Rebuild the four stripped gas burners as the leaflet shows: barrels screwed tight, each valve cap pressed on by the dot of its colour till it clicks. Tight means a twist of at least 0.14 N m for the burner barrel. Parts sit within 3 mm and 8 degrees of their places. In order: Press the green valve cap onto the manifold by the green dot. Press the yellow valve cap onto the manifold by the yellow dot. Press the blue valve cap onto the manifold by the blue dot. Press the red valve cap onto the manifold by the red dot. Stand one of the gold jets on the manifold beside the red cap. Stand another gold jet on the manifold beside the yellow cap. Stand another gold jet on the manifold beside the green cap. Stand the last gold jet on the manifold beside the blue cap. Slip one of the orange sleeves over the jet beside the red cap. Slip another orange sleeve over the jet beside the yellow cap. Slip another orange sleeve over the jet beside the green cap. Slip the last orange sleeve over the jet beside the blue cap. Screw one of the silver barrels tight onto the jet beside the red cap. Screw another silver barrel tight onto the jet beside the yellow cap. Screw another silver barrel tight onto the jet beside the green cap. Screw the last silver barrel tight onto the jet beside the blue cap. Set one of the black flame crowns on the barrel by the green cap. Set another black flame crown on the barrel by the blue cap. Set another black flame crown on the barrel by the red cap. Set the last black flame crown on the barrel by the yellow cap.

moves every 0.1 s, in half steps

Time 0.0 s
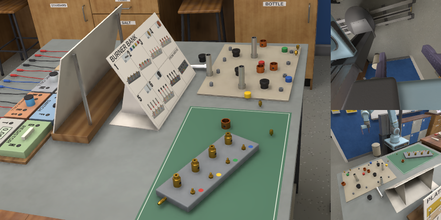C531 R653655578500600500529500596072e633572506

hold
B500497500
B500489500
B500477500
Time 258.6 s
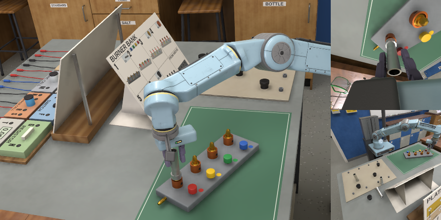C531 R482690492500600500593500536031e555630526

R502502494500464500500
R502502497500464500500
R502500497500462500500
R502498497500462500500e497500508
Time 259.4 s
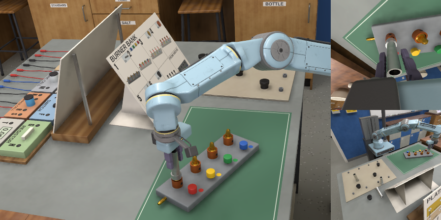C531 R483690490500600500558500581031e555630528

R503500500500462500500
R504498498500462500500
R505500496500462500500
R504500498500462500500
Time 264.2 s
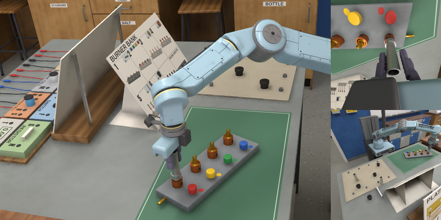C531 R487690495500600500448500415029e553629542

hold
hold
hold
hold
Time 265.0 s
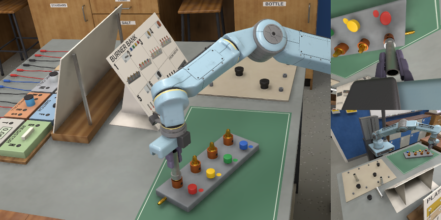C531 R487690495500600500432500427021e553628541

R503500500500536500500
R503500500500532500500
R502500501500520500500
hold
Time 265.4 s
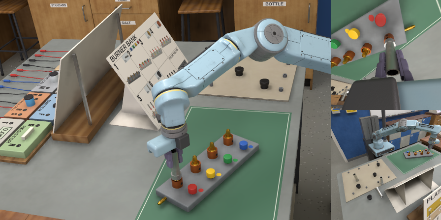C531 R487690494500600500420500441021e554628540

hold
R502500501498516499500
R500500500498532499500
R501502498500536500500
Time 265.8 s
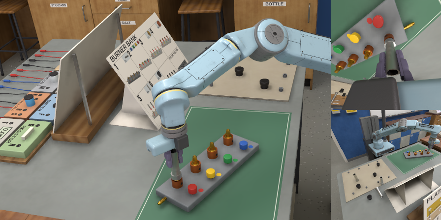C531 R487690494500600500412500453021e554627540

R500502500500536500500
R500502500500536500500
R500502500500532500500
R499502502500520500500
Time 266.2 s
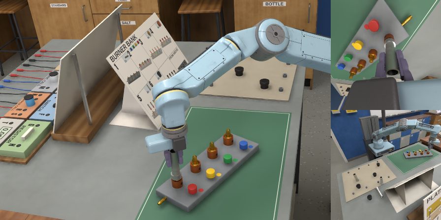C531 R488690493500600500404500473021e554627539

hold
R500502503500504500500
hold
hold
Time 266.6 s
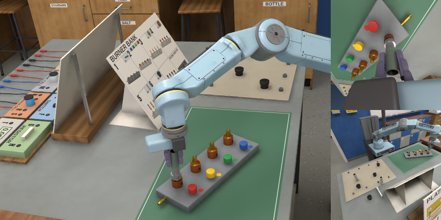C531 R488690493500600500403500477021e554627539

R499502502500514500500
R500502500500530500500
R500502500500534500500
R500502500500534500500e497502500
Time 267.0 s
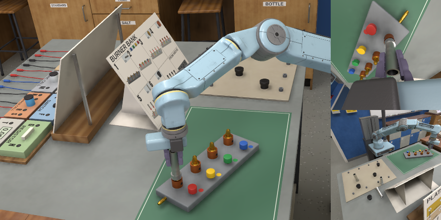C531 R488690493500600500400500496021e554626538

R498500499500536500500e497504500
R498500499500534500500
R498500499500522500500
hold
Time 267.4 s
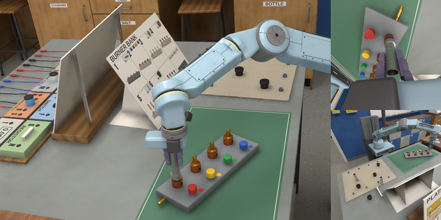C531 R487690492500600500401500516021e554627538

hold
R500500500500514500500
R498502499500530500500
R498502499500536500500
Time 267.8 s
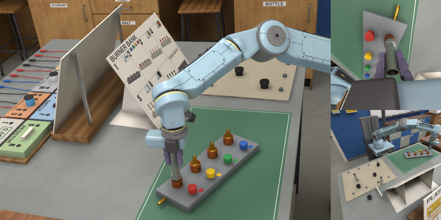C531 R487690492500600500404500530021e554627537

R498502499500534500500
R498502499500534500500
R498502499500532500500
R499502502500520500500
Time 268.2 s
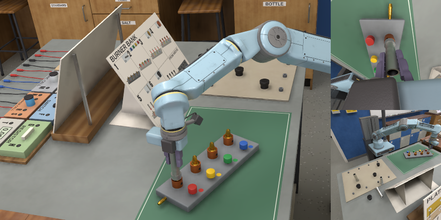C531 R487690491500600500414500551021e555627536

R499502502500508500500
hold
hold
R499502502500514500500
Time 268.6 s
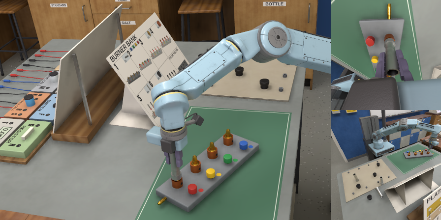C531 R487690491500600500415500553021e555627535

R498500499500528500500
R498500499500534500500
R500500500500534500500
R499500502500534500500
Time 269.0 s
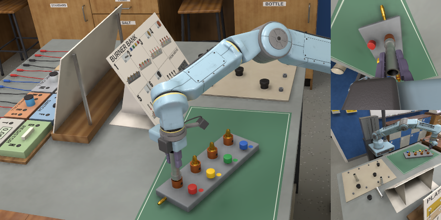C531 R487690491500600500431500573021e555627534

R499500502500534500500
R499500502500522500500
hold
hold
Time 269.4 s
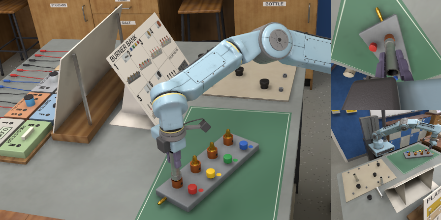C531 R486690490500600500441500581021e555627533

R499500502500514500500
R499500502500528500500
R499500502500534500500
R499500502500534500500e498504503
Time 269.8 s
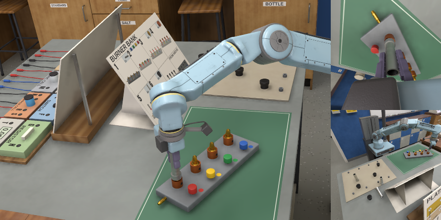C531 R486690490500600500459500591021e555627532

R499500502500536500500
R498500503500534500500
R499500502500520500500
R500500503
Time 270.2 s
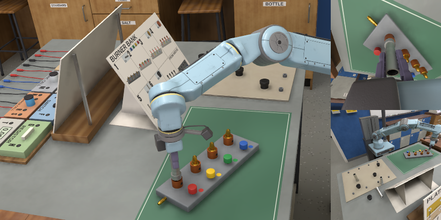C531 R485690490500600500476500597021e555628532

hold
hold
R499500504500516500500
R498500503500530500500
R498500503500534500500
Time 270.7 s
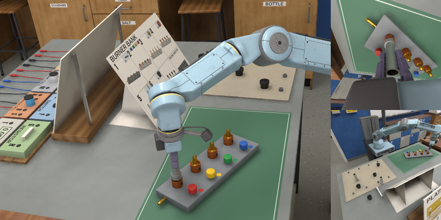C531 R485690490500600500488500599021e555628531

R499500502500534500500
R499500502500534500500
R499500502500532500500
R500500503500520500500
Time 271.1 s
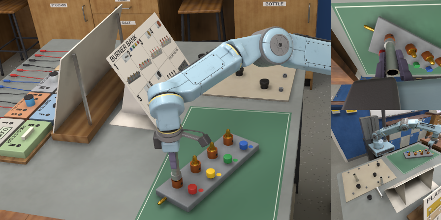C531 R484690490500600500510500600021e555629530

hold
hold
R500500503500514500500
R499500502500530500500
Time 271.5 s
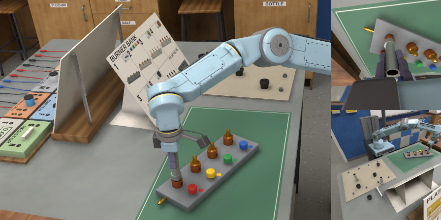C531 R484690490500600500520500598021e555629530

R499500502500534500500
R499500502500534500500
R499500502500534500500
R499500502500532500500
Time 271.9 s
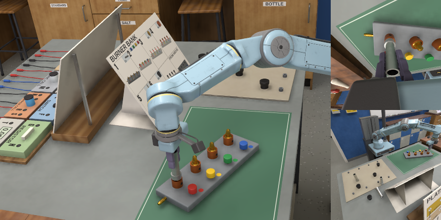C531 R484690490500600500544500590021e555629529

R500500503500520500500
R502500501500508500500
R502500501
hold
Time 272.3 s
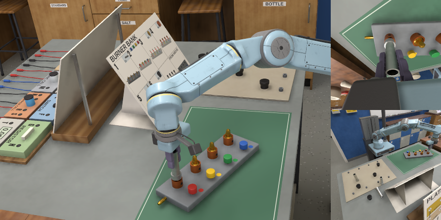C531 R483690491500600500553500585021e555629529

R502500501500502500500
R500500503500514500500
R500500503500526500500
R500500503500532500500
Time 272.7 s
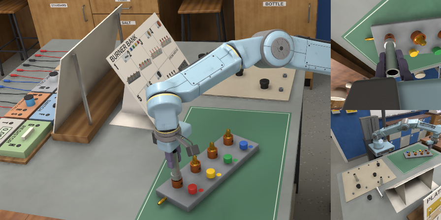C531 R483690491500600500559500581021e555629528

R500500503500534500500
R499500504500536500500
R499500504500532500500
R500500503500520500500
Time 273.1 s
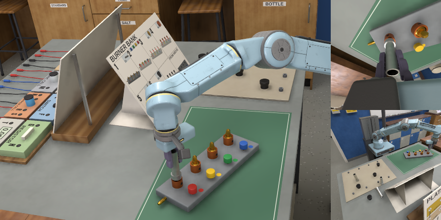C531 R483690491500600500578500563021e555629528

hold
hold
R500500503500514500500
R500500503500528500500e498500506
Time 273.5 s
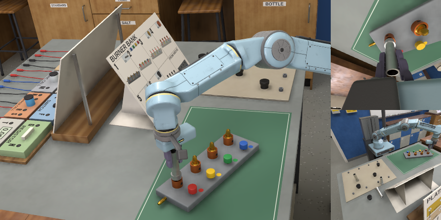C531 R483690491500600500582500557021e555629527

R500500503500534500500
R500500503500534500500
R500500503500534500500
R500502503500532500500
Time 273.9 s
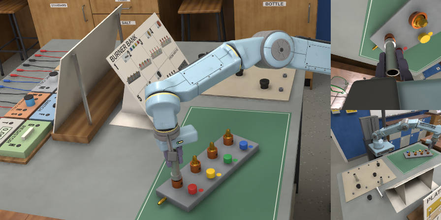C531 R482690492500600500595500532021e555629528

R500502503500520500500
hold
hold
R500502503500514500500
